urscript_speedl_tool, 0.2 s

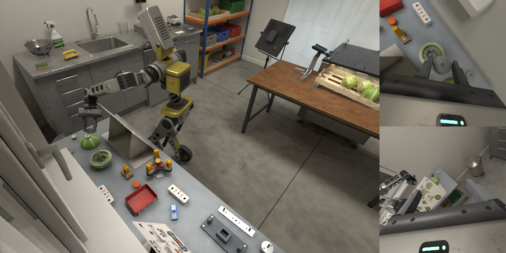R -335 556 1541, -71 50 -50, -30 43 85, 110. L -542 807 886, -3 81 -58, -100 0 5, 45. Base. Camera 1041, 3 65 76, 100 -4 0

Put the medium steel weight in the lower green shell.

speedl(in_tool([0.000, 0.000, 0.000, 0.00, 0.00, 0.00]), a=5) # right
rq_move(0) # right
speedl(in_tool([-0.039, -0.082, 0.130, 0.38, 0.00, -0.58]), a=5) # left
rq_move(173) # left
set_base([0.000, 0.000, 0.00])
